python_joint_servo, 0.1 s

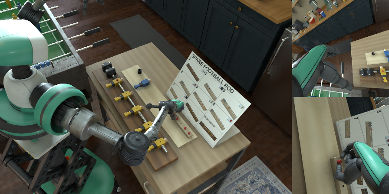R joints 49 83 -63 99 66 -32 -1, 514 -445 804, 9 -24 -97, 93 38 0, 12, tips 17 28 107, 18 66 108, 6 43 74, -10 40 66, -21 39 60. L joints 113 21 -53 86 65 -115 53, 509 64 1270, 0 0 -100, -100 0 0, 96, tips 15 12 123, 21 -106 124, 4 -106 125, -13 -107 122, -28 -104 102. Torso joints 233. Base. Camera -204 -790 1890, 51 39 -77, 60 -80 0
right.servo_j([0.861, 1.444, -1.094, 1.720, 1.149, -0.567, -0.022])
right.gripper.move(0.012)
right.move_thumb(0.017, 0.028, 0.107)
right.move_index(0.018, 0.066, 0.108)
right.move_middle(0.006, 0.043, 0.074)
right.move_ring(-0.010, 0.040, 0.066)
right.move_little(-0.021, 0.039, 0.060)
left.servo_j([1.969, 0.370, -0.931, 1.504, 1.137, -2.001, 0.922])
left.gripper.move(0.096)
left.move_thumb(0.015, 0.012, 0.123)
left.move_index(0.021, -0.106, 0.124)
left.move_middle(0.004, -0.106, 0.125)
left.move_ring(-0.013, -0.107, 0.122)
left.move_little(-0.028, -0.104, 0.102)
torso.move(0.233)
base.move(0.000, 0.000, 0.000)

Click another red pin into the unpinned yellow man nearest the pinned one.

right.gripper.move(0.007)
right.move_thumb(0.017, 0.032, 0.107)
right.move_index(0.018, 0.062, 0.108)
right.move_middle(0.006, 0.044, 0.074)
